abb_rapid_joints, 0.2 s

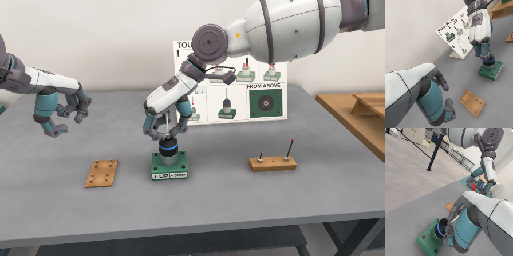R joints 118 27 -110 85 -56 40 136, 758 57 968, 1 5 -100, 10 99 5, 2, tips 24 41 133, 28 71 136, 9 56 78. L joints 91 49 -61 83 86 -64 -19, 839 269 1015, 0 0 -100, -68 73 0, 13, tips 24 -35 133, 26 -82 136, 9 -55 93. Torso joints 480. Camera 298 224 1343, 72 -38 -58, -46 -89 1
T_ROB_R: MoveAbsJ [117.8,27.4,-109.8,85.1,-56.1,40.0,135.5], vmax, fine, tool0;
T_ROB_R: g_MoveTo 2.2;
T_ROB_R: Set_thumb [23.6,41.1,133.2];
T_ROB_R: Set_index [27.9,71.0,136.0];
T_ROB_R: Set_middle [8.8,56.4,78.3];
T_ROB_L: MoveAbsJ [90.8,49.1,-61.3,83.4,86.0,-64.4,-19.5], vmax, fine, tool0;
T_ROB_L: g_MoveTo 13.0;
T_ROB_L: Set_thumb [24.2,-34.7,133.4];
T_ROB_L: Set_index [26.1,-81.5,135.7];
T_ROB_L: Set_middle [8.8,-54.6,92.8];
Set_torso [479.8];

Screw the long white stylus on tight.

T_ROB_R: MoveAbsJ [116.9,26.9,-108.4,83.4,-54.9,42.9,131.8], vmax, fine, tool0;
T_ROB_R: g_MoveTo 2.9;
T_ROB_R: Set_thumb [23.6,40.2,132.6];
T_ROB_R: Set_index [27.4,71.4,135.7];
T_ROB_R: Set_middle [8.9,56.4,78.4];
T_ROB_L: MoveAbsJ [90.8,49.0,-61.3,83.3,86.0,-64.4,-19.5], vmax, fine, tool0;
T_ROB_L: Set_thumb [24.3,-34.0,133.8];
T_ROB_L: Set_middle [8.0,-54.8,92.8];
